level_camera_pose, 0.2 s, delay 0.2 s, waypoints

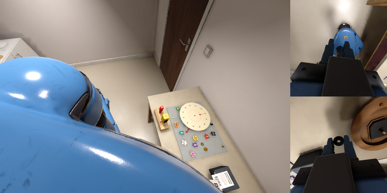R 672 852 -239, 0 100 1, 3 1 -100, 28. L -303 744 336, 0 100 0, 99 0 15, 26. Base. Camera 938, 0 85 52, 100 0 0
R668713190500600501503501400028 L424686334500600500599500515026 B500500500

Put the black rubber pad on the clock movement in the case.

R666713165500600500505500400025
